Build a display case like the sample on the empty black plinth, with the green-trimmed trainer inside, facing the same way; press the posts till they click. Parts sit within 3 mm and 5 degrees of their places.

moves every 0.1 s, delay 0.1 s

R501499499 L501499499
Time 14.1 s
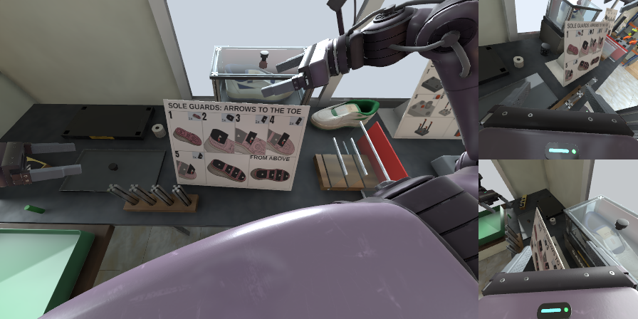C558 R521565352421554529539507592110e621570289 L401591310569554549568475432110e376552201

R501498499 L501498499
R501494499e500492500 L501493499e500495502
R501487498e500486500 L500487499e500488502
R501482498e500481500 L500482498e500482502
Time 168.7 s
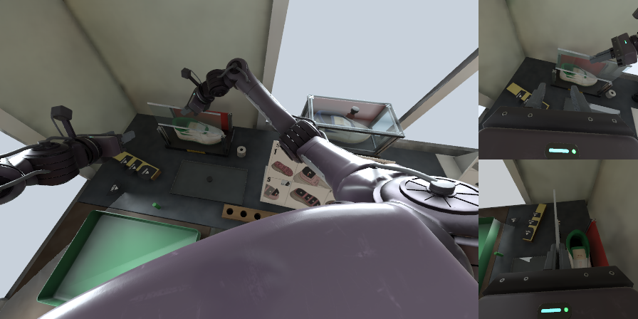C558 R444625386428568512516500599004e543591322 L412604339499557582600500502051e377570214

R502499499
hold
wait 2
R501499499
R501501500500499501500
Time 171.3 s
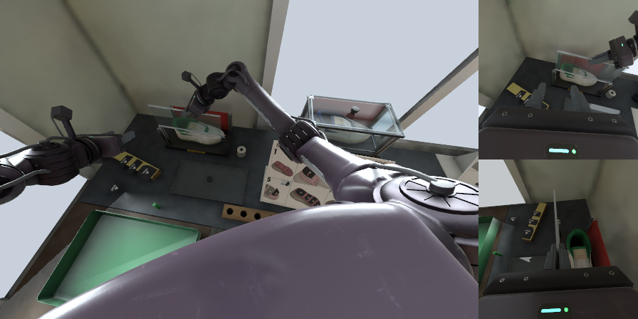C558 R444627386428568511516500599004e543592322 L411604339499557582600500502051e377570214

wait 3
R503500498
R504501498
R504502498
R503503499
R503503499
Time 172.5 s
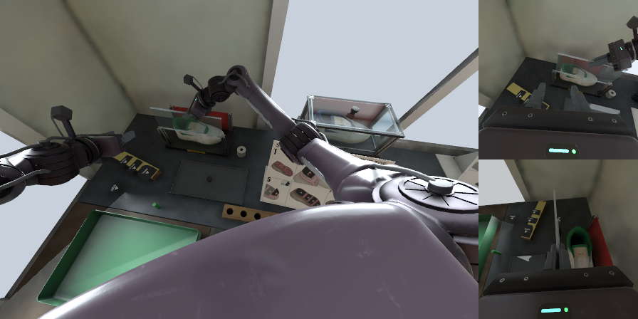C558 R444630386428568511515500599004e544593322 L411604339499557582600500502051e377570214

R502502499
hold
hold
hold
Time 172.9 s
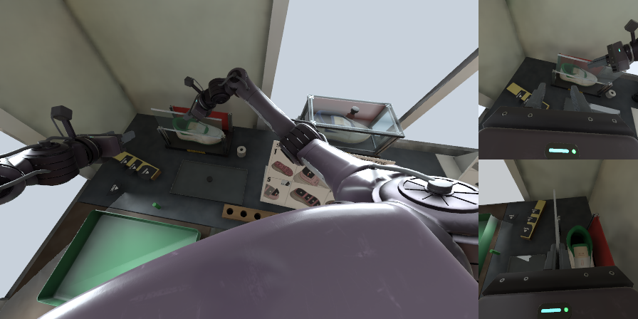C558 R444632386427568511516500599004e544593321 L412604339499557582600500502051e377570214

R500507499500500498500
R498516499499500497500
R498522499499500497500
R500524499
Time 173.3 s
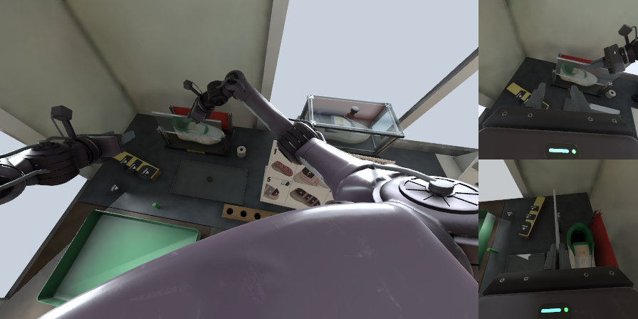C558 R443637386429570511516500599004e542592322 L411604339499557582600500502051e377570214

R502526499
R502527498
R502527498e494494503
R502526498e493492504
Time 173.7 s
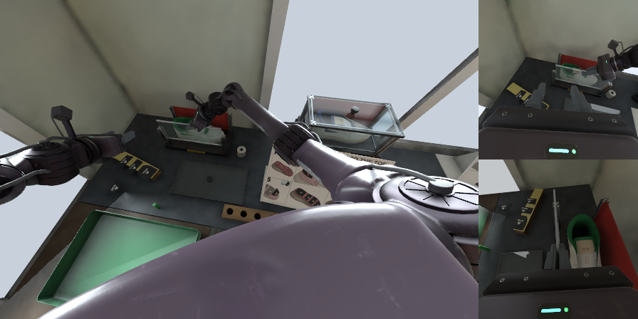C558 R443649386430571511516500599004e540593321 L412604339499557582600500502051e377570214

R503521499
R501515499
R501510498
R503507498
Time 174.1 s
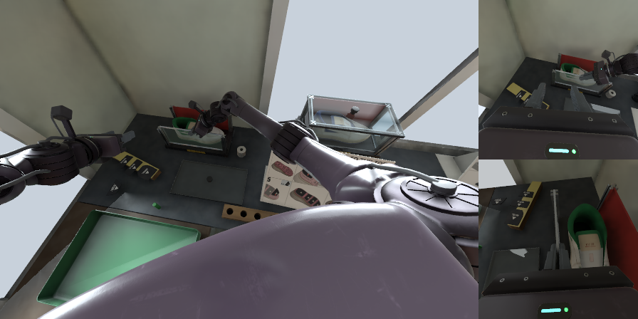C558 R443658386430571511516501599004e538591321 L412604339499557582600500502051e377570214

R503505498
R502503498
hold
hold
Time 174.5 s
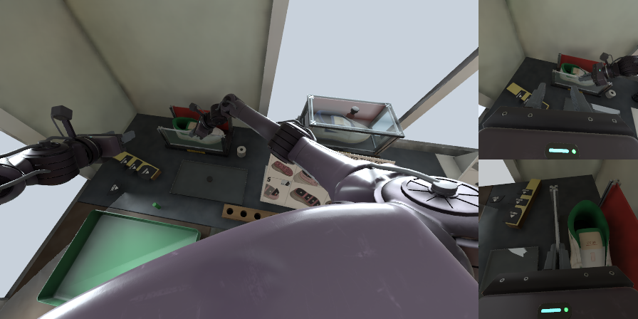C558 R443660386430571511516500599004e536591321 L412604339499557582600500502051e377570215

R503501498500500500520
hold
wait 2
R502500498
hold
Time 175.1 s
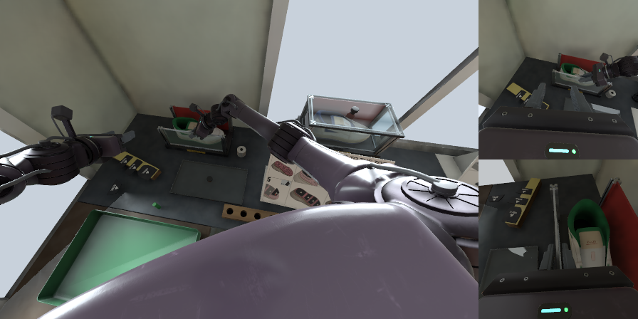C558 R443661386430571511516500599022e536591321 L412604339499557582600500502051e377570215

hold
hold
hold
hold
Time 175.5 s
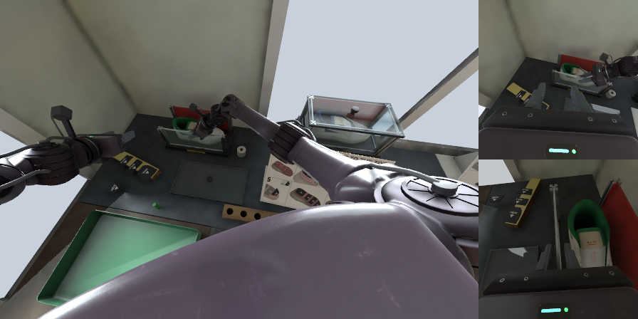C558 R443661386430571511516500599024e536591321 L412604339499557582600500502051e377570214

R502487498
R503474498e512497505
R507468498500501501500
R513467498500504502500
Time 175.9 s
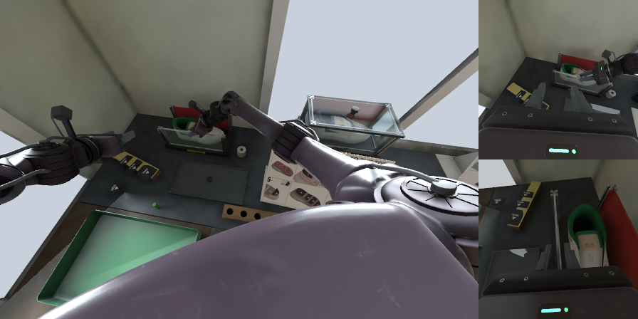C558 R443656386430571511516500599024e540591322 L412604339499557582600500502051e377570214

R525468496501508502500
R537467496501512503500
R543467495501514504500
R543467495501514504500
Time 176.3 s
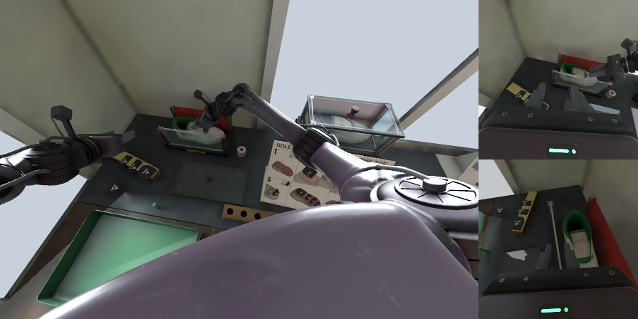C558 R453642385430569520527500596024e557597319 L412604339499557582600500502051e377570214

R542468494501514504500
R542468493501514504500e536505483
R542468492501514503500e534502482
R542467491502514503500e533498483
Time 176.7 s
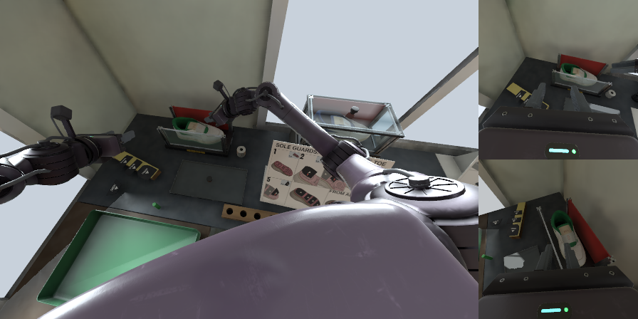C558 R471627383432564536547500588024e576600312 L411604339499557582600500502051e376570215

R542467490502514503500
R541468489502514503500
R537471489502513503500
R533475489502511502500
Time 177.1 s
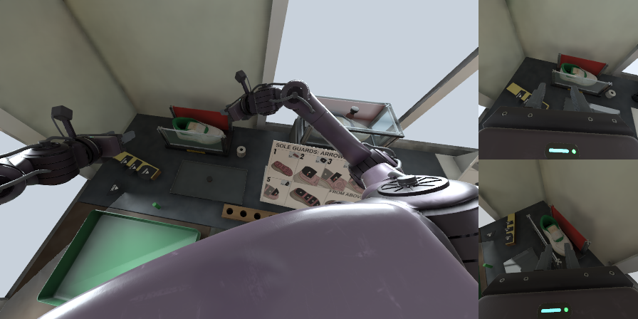C558 R489613379439560552565500576024e592598304 L411604339499557582600500502051e376570215

R525481492501508501500
R517487495501506501500
R509493498500504501500
R505496499
